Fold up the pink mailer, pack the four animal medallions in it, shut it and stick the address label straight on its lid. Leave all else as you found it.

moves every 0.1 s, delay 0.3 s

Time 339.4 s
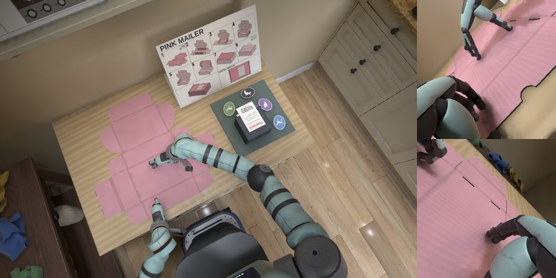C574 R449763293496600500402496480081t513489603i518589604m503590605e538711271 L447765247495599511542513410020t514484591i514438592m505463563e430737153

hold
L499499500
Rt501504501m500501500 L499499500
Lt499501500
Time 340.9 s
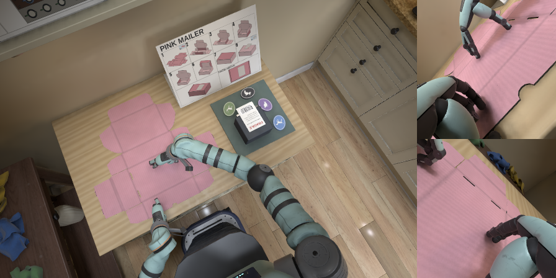C574 R449763293497600500402497480081t513491603i518589604m504591605e538710272 L447766247495599511542513410021t513484591i514438592m505463563e430737153

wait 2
Rm499498501
hold
Rm499497501
hold
Rt501505501
hold
Rm500496502
L499500500
L498500501
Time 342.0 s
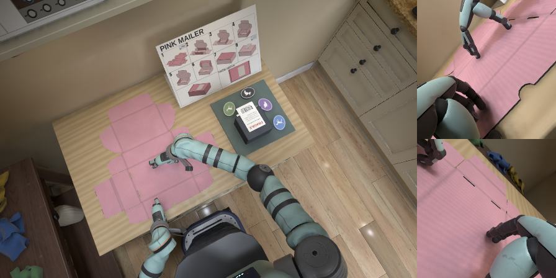C574 R449763293497600500402497480081t513490602i518589604m503591605e538711272 L447766247495599511542513410020t514483591i514438592m505463563e430737153

Rt500505501 L498500502
L499500502t499501500
Rm500496501 L499500502
L499500502
L499500502
L499500502
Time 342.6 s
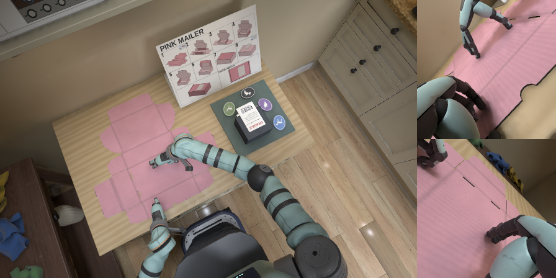C574 R449763293497600500402497480081t513490602i518589604m503590606e538711272 L446766248495599511542512410020t514484590i514438592m505463563e430737154

Rm500496500 L499500502
Lt500500501
hold
hold
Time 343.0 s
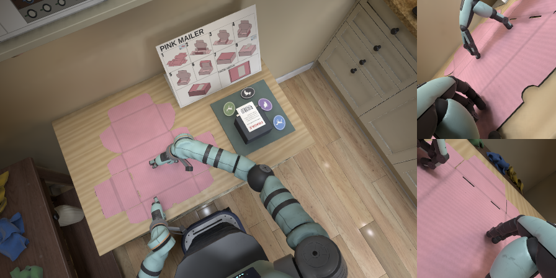C574 R449763293497600500402497480081t513490602i518589604m503590606e538711272 L446766248495599511542512410021t513484590i514438592m505463563e430737154

Rm500495501 Lt500499501
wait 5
Rm500495502 Lt500499500
hold
hold
hold
Rm501495501
hold
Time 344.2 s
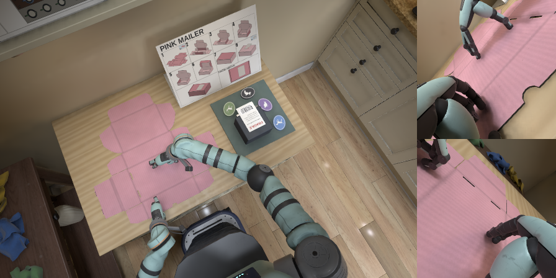C574 R449763293497600500402497480081t513490602i518589604m503590605e538711272 L446766249495599511542512410020t513484590i514438592m505463563e430737155

hold
hold
Rm500494501
hold
hold
hold
hold
hold
Lt501500501
hold
Rm501494501
hold
hold
Rt501505501
R501505499
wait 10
L500499501
L499500502
L499500502
hold
L499500502
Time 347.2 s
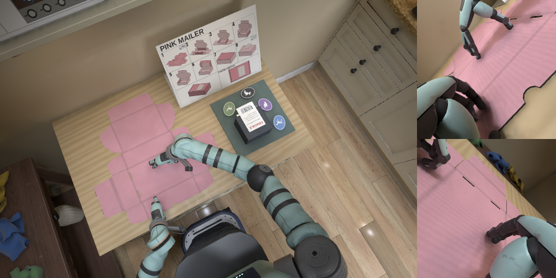C574 R449763293497600500402497480081t513490602i518589604m504590605e538711272 L446766249495599511542512410021t514484591i514438592m505463563e429737155

L499499502t499500500
hold
L499500502
Lt500498500
Lt500498499
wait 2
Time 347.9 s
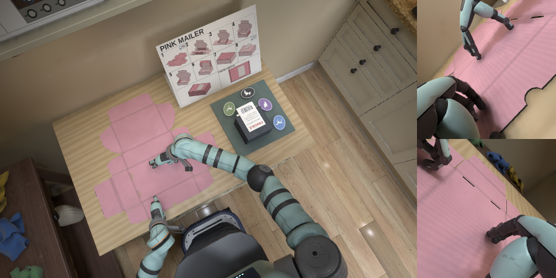C574 R449763293497600500402497480081t513490602i518589604m503590605e538711271 L445766249495599511542512410022t514485591i514438592m505463563e429737155

Lt499497499
hold
hold
Lt499496499
hold
hold
hold
Lt500495499
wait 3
Rt502504501
Lt501495499
hold
Lt501494499
hold
hold
R501505500 L500498502t501494498
L500497502
Rm502494502 L499496502
L499495502t501494498
L500494503
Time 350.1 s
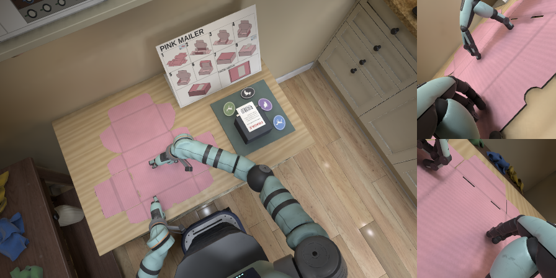C574 R449763293497600500402497480081t513490602i518589604m503589605e538711271 L445766249495599511542512410021t514485591i514438592m505463563e429737155

Rm501495501 L500494503
L499494503
L499493504
Rm501496501 L500494503t500498500
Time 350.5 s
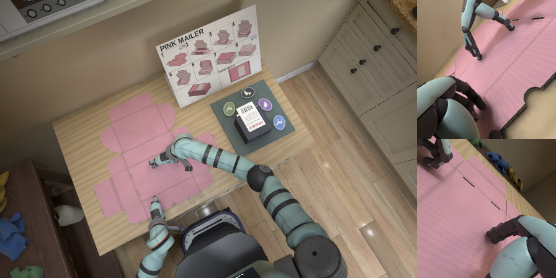C574 R449763293496600500402496480081t513490603i518589604m504589606e538711271 L445765249495599511542512410021t514484590i514438592m505463563e430737155

L501494501t499503502
Lt499504502
R502504499m500497501 Lt499504501
hold
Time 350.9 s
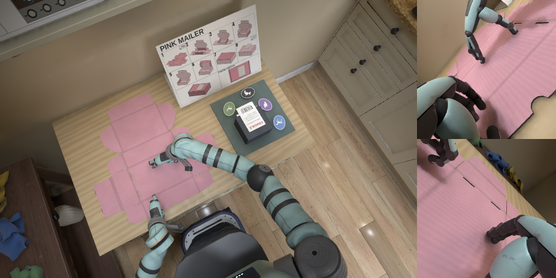C574 R449763293497600500402497480081t514490603i518589604m504589605e538711271 L445763250495599511542512410016t515479589i514438592m505463563e430737157

Rt500504501
Rm500497501
hold
Rm499497501
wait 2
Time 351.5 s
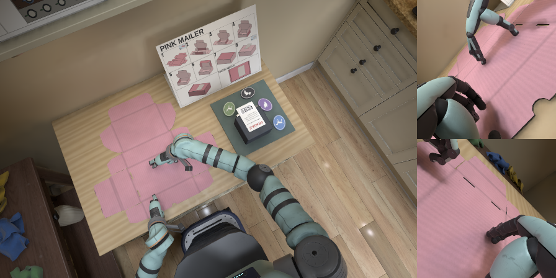C574 R449763293497600500402497480081t513491603i518589604m504589606e538711272 L445762250495599511542513410020t514484591i514438592m505463563e430737157

Rt500504500m500498500
hold
Rt500503500m500498500
hold
hold
hold
Rm499497501
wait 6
Rm500497502
hold
hold
hold
hold
hold
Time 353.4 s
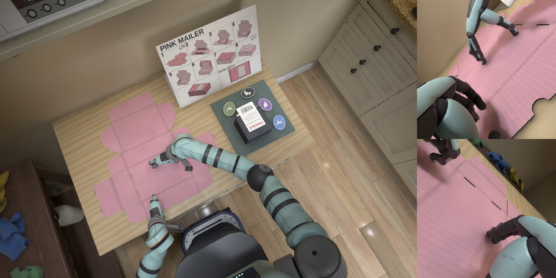C574 R449763293497600500402497480081t513491602i518589604m503590605e538711272 L445762250495599511542513410020t514484591i514438592m505463563e430737157

Rm499498500
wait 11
Rm500498501
hold
hold
hold
L501498501t500503500i500497500
L502496503501500500500t499508501i499492501
L503495504t499513507i499487507
L504495504501500501500t499514511i499484513
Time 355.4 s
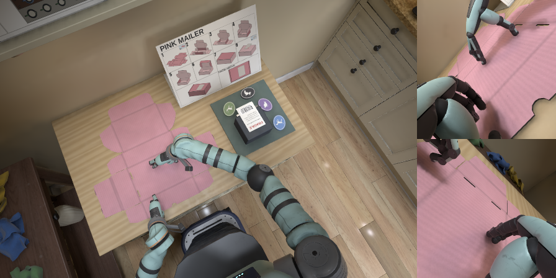C574 R449763293497600500402497480081t513491602i518589604m504590605e538711272 L445762250495599511542513410020t514484591i514438592m505463563e430737157

L504495504501500501500t500516511i500486511
L504495505502500501500t501514506i500490505
L504495506i500493500
L505495506501500500500t500504500
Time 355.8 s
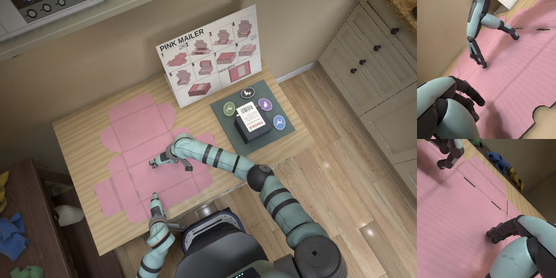C574 R449763293497600500402497480081t513491602i518589604m504590605e538711272 L446761252494599512542514410039t513495597i513424600m505463563e431738158

L505496505501500500500t499503500
Rt501503501 L504498504502500501500
L503500503
L502502502
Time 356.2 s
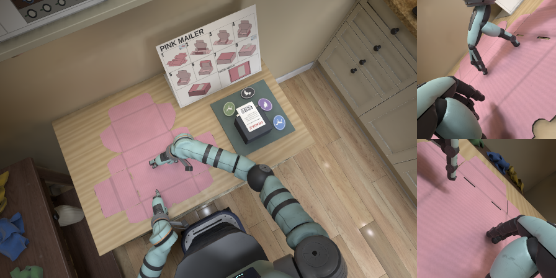C574 R449763293497600500402497480081t513491602i518589604m504590605e538711272 L448759254493599515542516410059t514509603i513412604m505463563e433739161

Rt501503500 L501503501
L501503501
L501502500
hold
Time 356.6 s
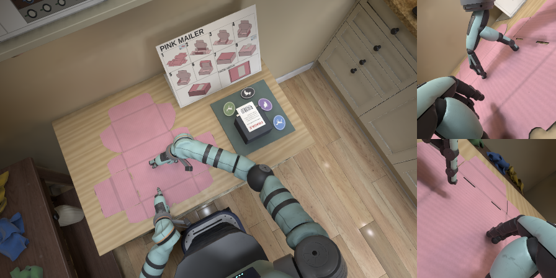C574 R449763293497600500402497480081t513491602i518589604m504589605e538711272 L450759256492598516542518411061t512511603i513411604m505463563e434739162

hold
Rm499498500
hold
Rt500503501
